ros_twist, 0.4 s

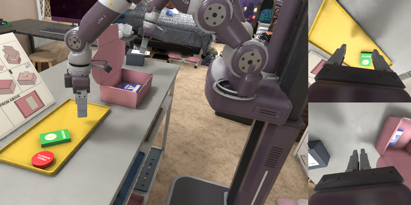R 516 -277 944, 14 21 -97, -37 92 15, 10. L 532 304 891, 3 1 -100, -60 80 0, 78. Base. Camera 151 875 1283, 20 -86 -47, -96 -28 10

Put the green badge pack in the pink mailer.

right_twist: {linear: {x: 0.000, y: 0.001, z: 0.000}, angular: {x: 0.00, y: 0.00, z: 0.00}}
right_gripper: {position: 0.010}
left_twist: {linear: {x: 0.070, y: 0.157, z: -0.051}, angular: {x: 0.00, y: 0.03, z: 0.23}}
left_gripper: {position: 0.078}
cmd_vel: {linear: {x: 0.000, y: 0.000}, angular: {z: 0.000}}
